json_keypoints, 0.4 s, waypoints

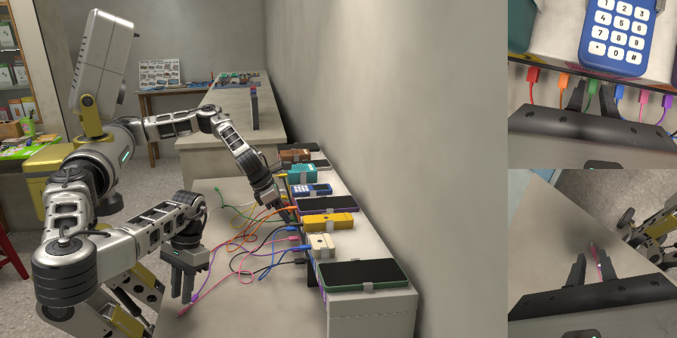R 261 -307 52, -18 -18 -97, -72 70 0, 25. L 552 -20 64, 48 -3 -88, -5 -100 0, 27. Base. Camera 393 -988 610, 7 93 -37, 99 -10 -6
{"right": {"points": [283.3, -284.7, 167.9, 277.5, -322.4, 52.0, 245.3, -291.2, 52.1]}, "left": {"points": [493.9, -17.1, 169.0, 550.6, -43.6, 64.0, 553.1, 3.3, 64.0]}, "base": [0.0, 0.0, 0.000]}

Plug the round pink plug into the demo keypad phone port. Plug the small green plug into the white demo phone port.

{"right": {"points": [283.3, -284.7, 167.8, 277.5, -322.5, 51.9, 245.3, -291.2, 52.0]}, "left": {"points": [488.2, -17.3, 179.7, 544.9, -43.6, 74.7, 547.4, 3.2, 74.7]}, "base": [-0.1, -0.1, 0.000]}
